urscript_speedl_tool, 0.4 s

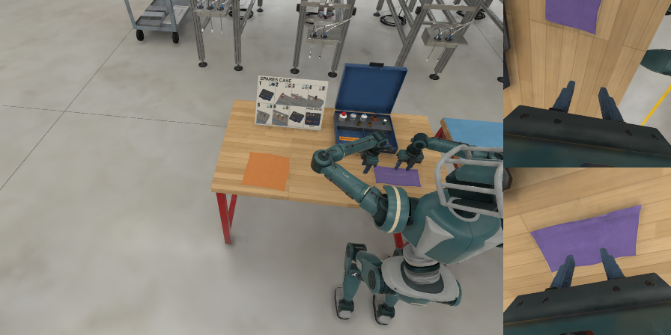R 804 1196 938, 0 100 0, 99 0 -13, 48. L 579 1145 902, 0 100 0, -13 0 -99, 45. Base. Camera 1272, 0 79 62, 100 0 0

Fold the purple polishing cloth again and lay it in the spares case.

speedl(in_tool([-0.007, -0.003, 0.098, 0.00, 0.00, 0.02]), a=5) # right
rq_move(144) # right
speedl(in_tool([0.000, 0.000, 0.000, 0.00, 0.00, 0.00]), a=5) # left
rq_move(151) # left
set_base([0.000, 0.000, 0.000])
